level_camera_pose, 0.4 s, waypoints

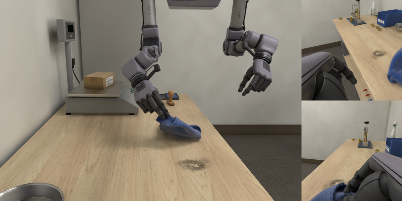R 53 257 759, 58 78 -22, -8 -21 -97, 2, tips 14 38 125, 21 53 126, 5 57 124, -12 43 56, -28 40 51. L 359 205 888, -50 87 3, -4 -6 100, 24, tips 15 -19 124, 23 -74 126, 5 -43 75, -11 -40 66, -27 -38 60. Base. Camera 367, 1 27 96, 100 -2 0
R513564440558578478492479403002t500500500i500500500m500500500r500500500l500500500 L590551472450587503496494600024t500500500i500500500m500500500r500500500l500500500 B500500500

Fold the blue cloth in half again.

R511544439564571473491471405000t502515495i499489496m500498499
